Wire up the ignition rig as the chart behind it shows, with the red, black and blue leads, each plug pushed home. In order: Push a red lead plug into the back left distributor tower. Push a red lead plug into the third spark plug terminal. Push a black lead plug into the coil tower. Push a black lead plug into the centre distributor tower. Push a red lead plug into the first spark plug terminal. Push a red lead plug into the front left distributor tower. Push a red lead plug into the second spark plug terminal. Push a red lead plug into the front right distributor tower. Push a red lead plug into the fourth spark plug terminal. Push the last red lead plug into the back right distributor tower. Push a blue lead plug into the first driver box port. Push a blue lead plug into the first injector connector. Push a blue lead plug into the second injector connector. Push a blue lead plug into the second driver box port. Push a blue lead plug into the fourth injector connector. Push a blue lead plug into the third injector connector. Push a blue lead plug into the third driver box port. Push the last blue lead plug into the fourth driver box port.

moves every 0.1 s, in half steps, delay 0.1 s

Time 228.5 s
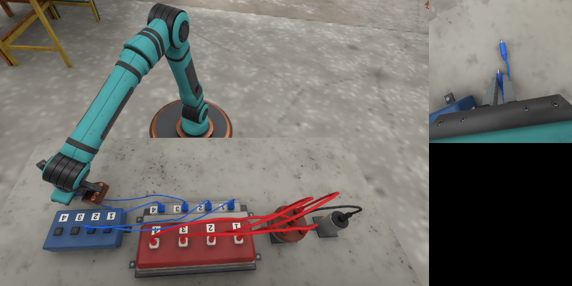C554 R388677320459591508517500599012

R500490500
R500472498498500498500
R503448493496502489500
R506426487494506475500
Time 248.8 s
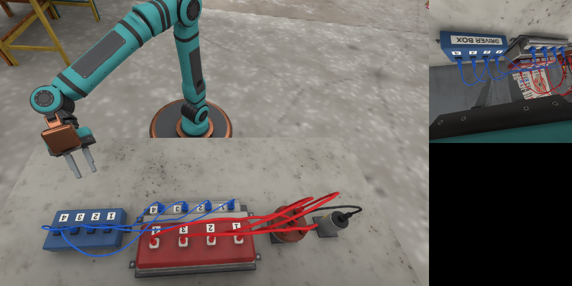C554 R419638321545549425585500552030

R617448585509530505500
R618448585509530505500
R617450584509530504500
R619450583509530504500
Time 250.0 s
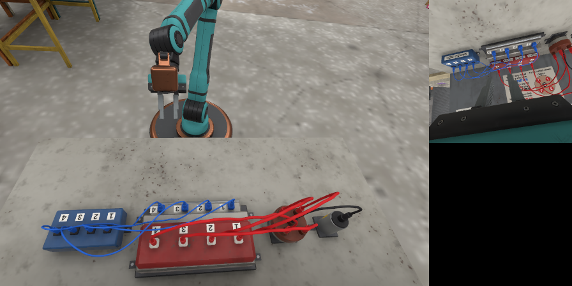C554 R475615360506561421600501508030

R542482527
R527488518
R515494509500500500500
hold
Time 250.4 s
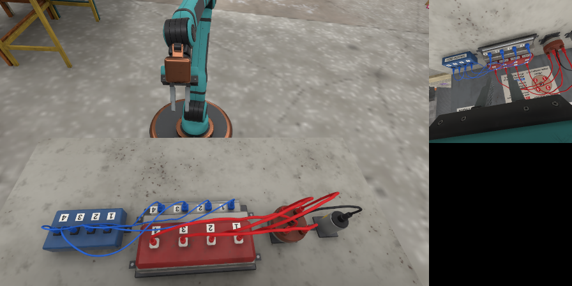C554 R482612364505562422600500506030

hold
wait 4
R498500500
R496500500
hold
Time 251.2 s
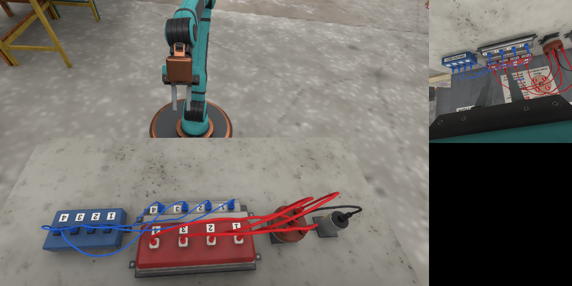C554 R483612364505562422600500506030

R498498500
hold
hold
hold
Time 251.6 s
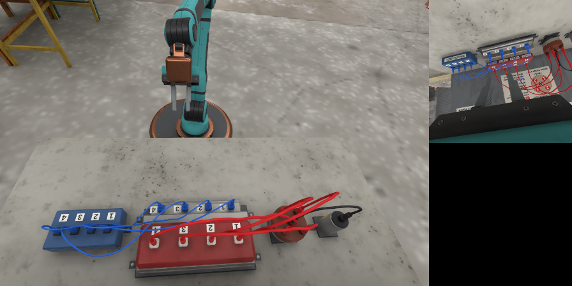C554 R482612364505562422600500506030

hold
hold
hold
hold
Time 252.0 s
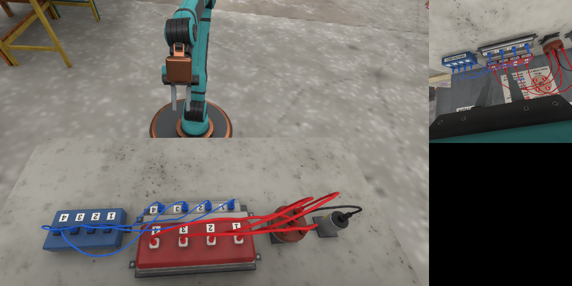C554 R482612364505562422600500506030

done
